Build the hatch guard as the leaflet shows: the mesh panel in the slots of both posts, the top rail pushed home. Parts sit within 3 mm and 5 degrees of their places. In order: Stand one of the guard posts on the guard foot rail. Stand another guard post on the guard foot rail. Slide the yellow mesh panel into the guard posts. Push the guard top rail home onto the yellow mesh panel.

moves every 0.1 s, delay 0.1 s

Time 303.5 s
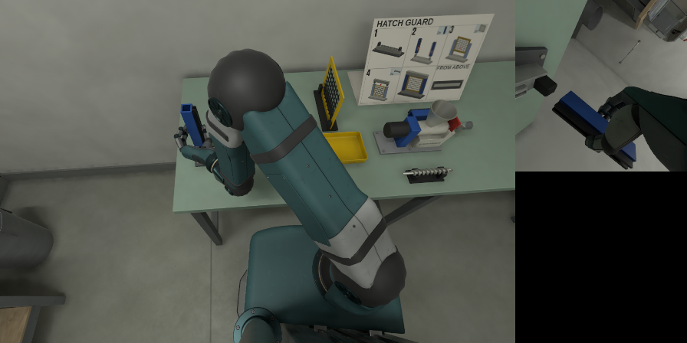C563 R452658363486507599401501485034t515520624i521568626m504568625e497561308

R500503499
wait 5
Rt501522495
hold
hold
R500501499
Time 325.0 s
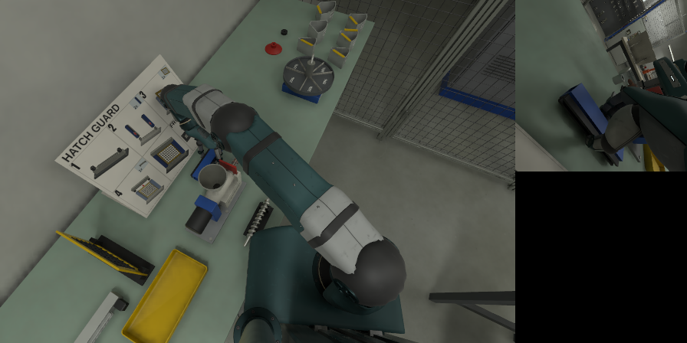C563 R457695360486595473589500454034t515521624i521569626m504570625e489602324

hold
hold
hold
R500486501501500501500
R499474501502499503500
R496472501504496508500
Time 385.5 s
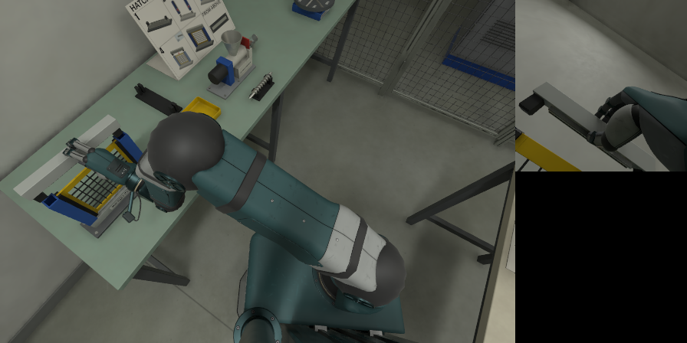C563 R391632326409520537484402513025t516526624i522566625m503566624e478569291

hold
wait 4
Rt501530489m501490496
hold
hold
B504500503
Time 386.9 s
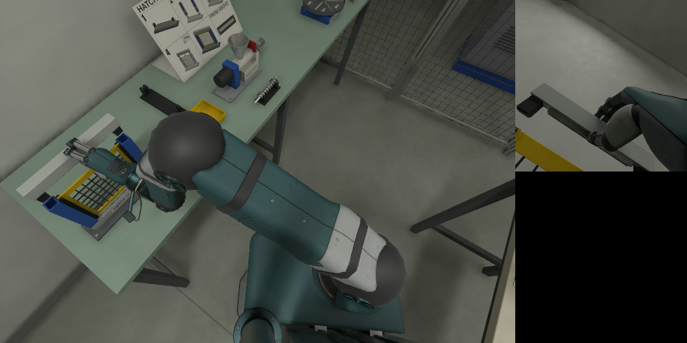C564 R392632326409520537484402514025t515526624i522566625m504567625e478569290

hold
hold
hold
hold
hold
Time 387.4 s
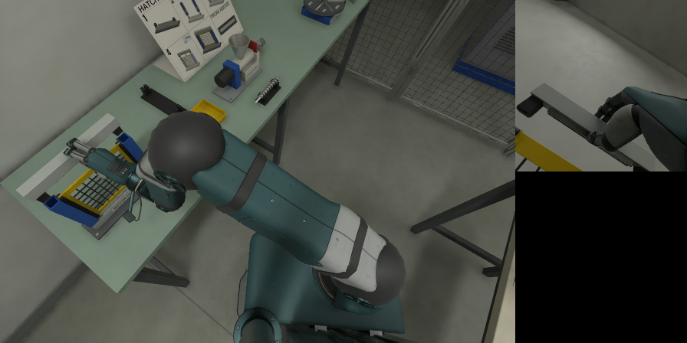C563 R392632326409520537484402514025t515526624i522566625m504567625e478569291

hold
R502500498502500500500
R504501495503501500500
R505501495503501500500
R504500496502501500500
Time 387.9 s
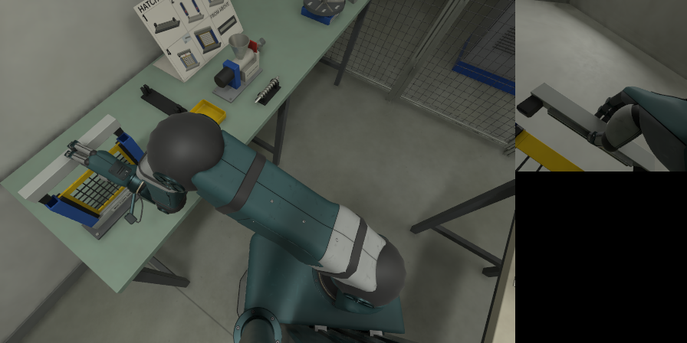C563 R393632325410519538484402511025t515526624i522566625m504567625e478569291

hold
R501499499501500500500t503530489i498485495
hold
hold
R501500500
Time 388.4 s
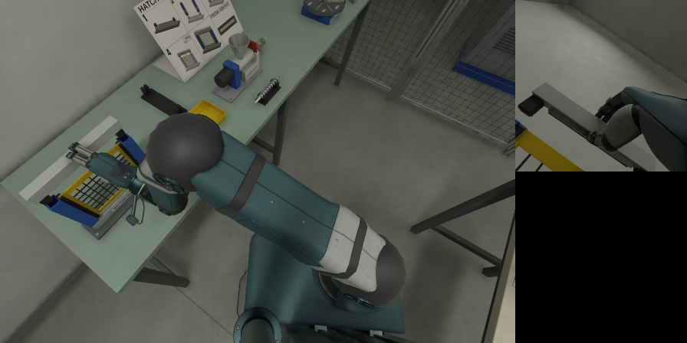C563 R393632324410519539484402509025t515526624i521566625m504567625e478569291

hold
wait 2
R501500500
R501502500
R500504500
R500505499501500500500
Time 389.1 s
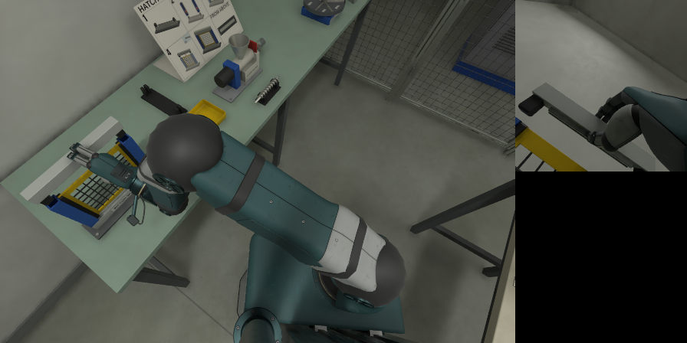C563 R393633324410519539484402509025t515526624i521566625m504567625e478569291

R500504499
R500504499
R500504500500500499500
R501505500
R501505500
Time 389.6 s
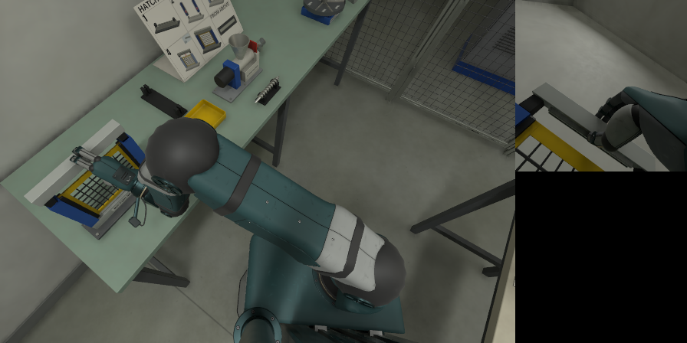C563 R393636324410519540483402508025t515526624i521566625m504567625e476572291

R500505499
R500504499
R501505500500500501500
R502505500
R501505500
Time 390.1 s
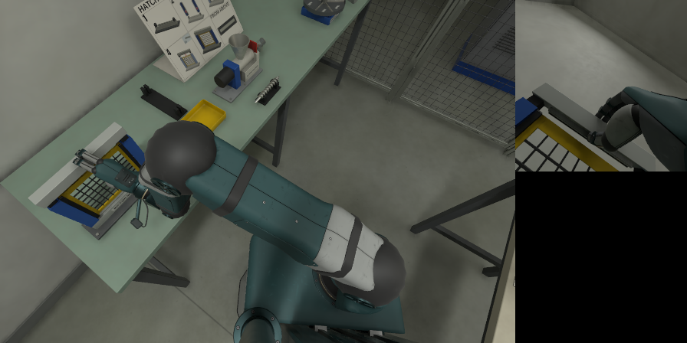C563 R393639324410519540483402508025t515526624i521566625m504567625e475574292

R501504500499500500500
R501505500
R501505500499500501500
R500505500
R501504500
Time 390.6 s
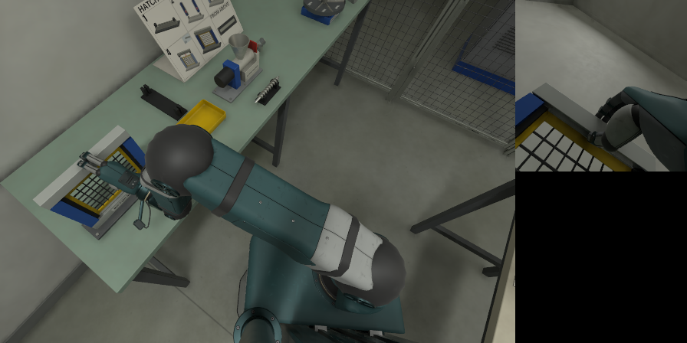C563 R393643324410519539483402509025t515526624i521566625m504567625e474577292

R501504500
R500505500499500500500
hold
hold
Ri500482494m501487495
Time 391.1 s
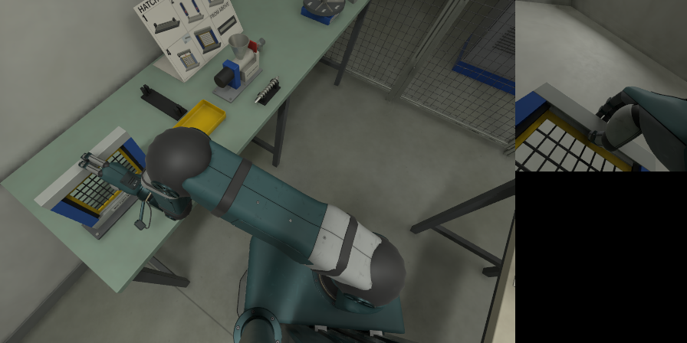C563 R393644324409518539485402510025t515528624i521568625m504568625e473579293

hold
hold
R500500500500500500500
hold
hold
hold
R500499500
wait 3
R500501499t501520494i499488497m500491498
R501502499500500499500t500506498i500496499m500497499
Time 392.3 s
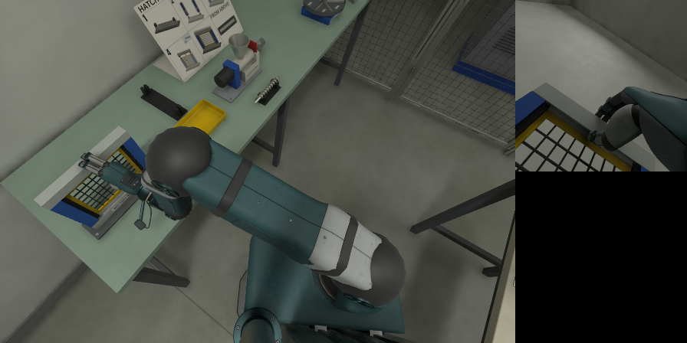C563 R393644325409518539485402510025t515527624i522567625m504568625e473578293

Rt500499500i500501500m500501500
Rt500496500i500503500m500503500
R500501500t500494500i500505500m500505500
R501500499t500485500i500513500m500513500
R509499496499500498500t500488500i500513499m500513499
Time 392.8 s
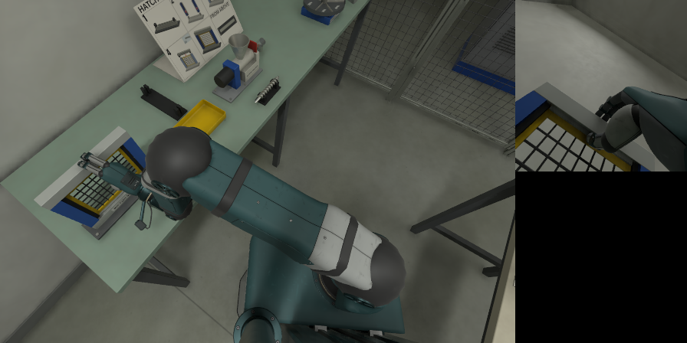C563 R394644324410519539484402510035t515523624i522573626m504573625e473578293

R518497492498500495500t500493500i500506500m500505500
R524493490497500492500
R526490489495500490500i499498500
R525483489494500489500
R522476490494500487500i500499500
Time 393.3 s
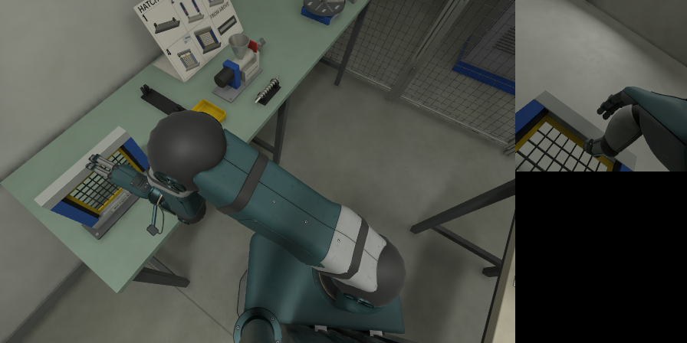C563 R405641319413533537471406516053t515513624i521581625m504581625e479567290

R519474492495500487500
R517477494495500489500
R512484496496500492500
R507490497498500494500
R503494498499500496500
